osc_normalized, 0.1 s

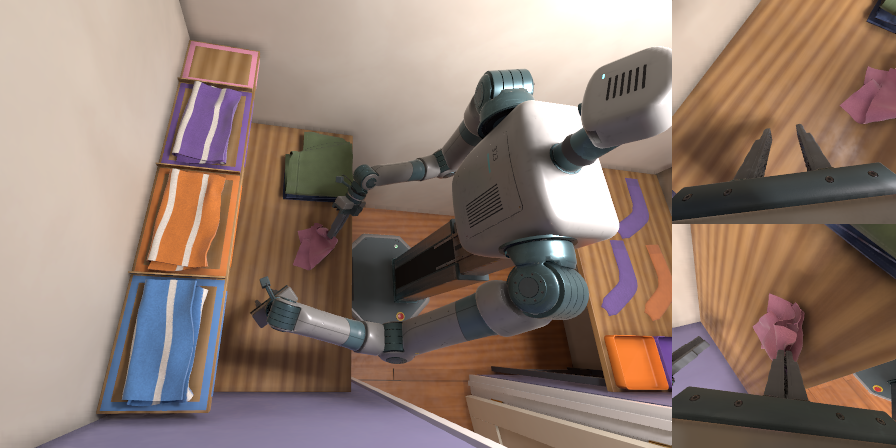R 401 -45 66, 33 58 -74, -72 -35 -60, 2. L 626 204 110, 22 -27 -94, -77 -64 0, 46. Base. Camera 584 338 1202, -16 -35 -92, -98 -1 17

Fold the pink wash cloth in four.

[-0.065, 0.008, -0.035, -0.010, 0.081, 0.062, 1.00, 0.000, 0.000, 0.000, 0.000, 0.000, 0.000, 0.29, 0.000, 0.000, 0.000]
